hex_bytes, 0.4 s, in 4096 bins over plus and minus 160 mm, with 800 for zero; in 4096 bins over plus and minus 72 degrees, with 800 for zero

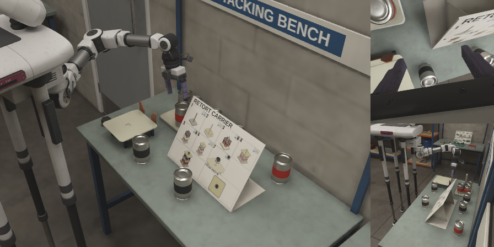R -36 968 1515, 16 97 -20, 64 -25 -73, 95. Base. Camera 2040, 0 60 80, 100 0 0

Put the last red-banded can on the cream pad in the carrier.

74FC8B87F7E57586EB220800800800
